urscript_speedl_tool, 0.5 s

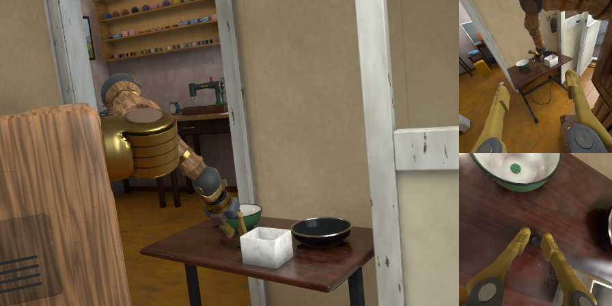R -32 424 1326, 27 83 49, 90 -3 -44, 21. L -530 145 1055, 88 22 42, 44 -3 -90, 100. Camera 1045, -2 15 99, 99 12 0

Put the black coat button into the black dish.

speedl(in_tool([-0.004, 0.000, 0.005, 0.00, 0.00, 0.00]), a=5) # right
rq_move(201) # right
speedl(in_tool([0.000, 0.000, 0.000, 0.00, 0.00, 0.00]), a=5) # left
rq_move(0) # left
